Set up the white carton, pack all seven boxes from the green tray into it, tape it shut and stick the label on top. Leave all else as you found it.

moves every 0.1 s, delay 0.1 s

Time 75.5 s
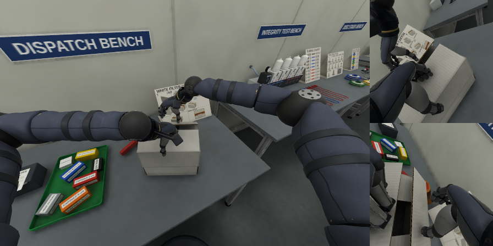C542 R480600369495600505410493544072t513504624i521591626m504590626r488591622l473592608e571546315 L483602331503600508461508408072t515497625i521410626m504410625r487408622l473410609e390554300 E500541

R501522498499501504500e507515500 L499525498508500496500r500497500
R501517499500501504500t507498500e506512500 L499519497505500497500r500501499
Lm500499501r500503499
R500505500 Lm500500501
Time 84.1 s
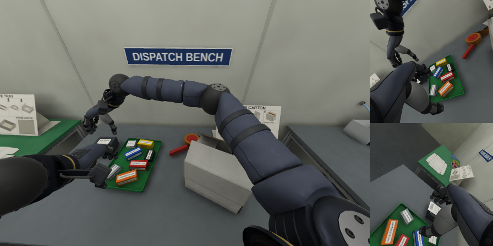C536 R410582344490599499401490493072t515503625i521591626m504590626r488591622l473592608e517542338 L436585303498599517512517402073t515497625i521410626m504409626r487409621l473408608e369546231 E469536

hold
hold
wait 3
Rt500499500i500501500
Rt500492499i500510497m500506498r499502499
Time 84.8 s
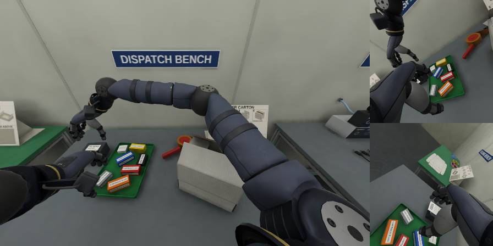C536 R407582342490599499401490491073t515503625i521591626m504590626r488591622l473592608e514542338 L435585302497599517514517403073t515497625i521410626m504409626r487409621l473408608e369546228 E468536

Rt498479496i500519494m500514497r499512497l499506498
Rt498470489i500528488m500530489r500525492l498515492
Rt501472485i500526487m501530487r500529489l498523485
Rt500482487i500517490r500526487l497527478
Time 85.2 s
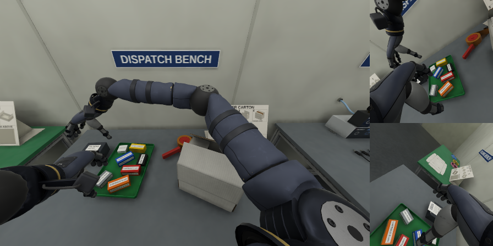C536 R407582342490599499401490491096t514473615i521620614m504619616r487615614l472605602e514542338 L435585302497599517514517403073t515497625i521410626m504409626r487409621l473408608e369546228 E468536

Rt501492492i500510493m500511492
Rr500507494
Rt501498498
Rt500499499e500496499
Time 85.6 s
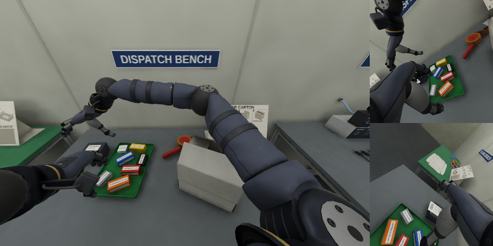C536 R407582342490599499401490491096t515464607i521630607m504630608r487630605l469625584e514542338 L435585302497599517514517403073t515497625i521410626m504409626r487409621l473408608e369546228 E468536

Re500486497
Re500477494
Re499474492
Re498478492
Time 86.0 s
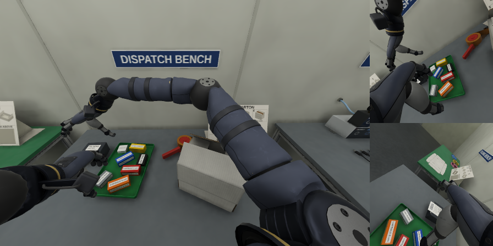C536 R407582342490599499401490491096t515464606i521630607m504630608r487630604l469625584e514534336 L435585302497599517514517403073t515497625i521410626m504409626r487409621l473408608e369546228 E468536

Re497478491
Re496478489
Re495480489
Re494482489
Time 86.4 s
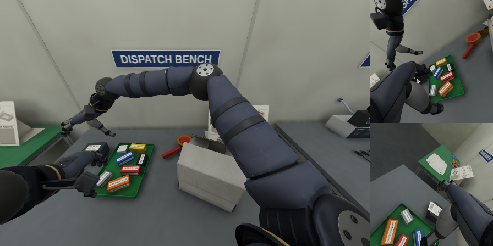C536 R407582342490599499401490491096t515464606i521630607m504630608r487630604l469625584e512525331 L435586302497599517514517403073t515497625i521410626m504409626r487409621l473408608e369547228 E468536

Re495484489
hold
hold
hold
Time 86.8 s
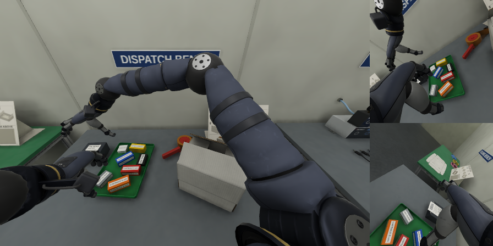C536 R407582342490599499401490491096t515464606i521630607m504630608r487630604l469625584e511521329 L435585302497599517514517403073t515497625i521410626m504409626r487409621l473408608e369547229 E468536

R517510512500501499500t500502502i500496503m500498502r500498502l501497503e515507511
R533519524500503499500t500502501i500498501m500500501r500496504l501497504e531515521
R539522529500503499500t500508505i500495503m500498501e537523524
R539522529500503499500t500503502i500499500m500499500e536525521
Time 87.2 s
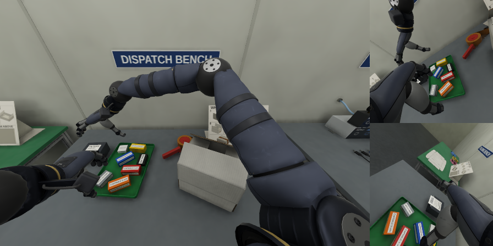C536 R418589350491600499401491494096t515467609i521627609m504629609r487627608l470622587e522527336 L435585302497599517514517403073t515497625i521410626m504409626r487409621l473408608e369547228 E468536

R538523528500503499500t500506504i500496502m500497501
R536522527500503499500t500513507i500492504m500495502
R536522527500503498500t500498500i500500501m500498502
R538522527500503498500t500499500i500502499m500501500e527511506
